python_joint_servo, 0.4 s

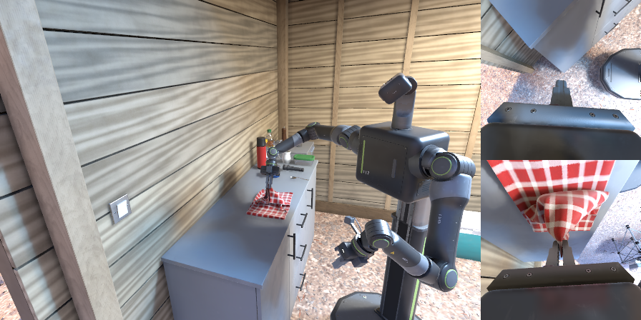R joints -22 83 91 121 -52 108, 396 -533 137, 39 44 -81, -75 66 0, 7. L joints 20 18 116 50 -107 -66, 498 175 160, 25 -49 -83, -96 1 -29, 0. Torso joints 802. Camera 1047 769 830, -33 -88 -34, -93 37 -6
right.servo_j([-0.383, 1.453, 1.588, 2.109, -0.902, 1.883])
right.gripper.move(0.007)
left.servo_j([0.356, 0.310, 2.016, 0.868, -1.874, -1.146])
left.gripper.move(0.000)
torso.move(0.802)

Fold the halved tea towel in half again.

right.servo_j([-0.390, 1.459, 1.595, 2.114, -0.894, 1.884])
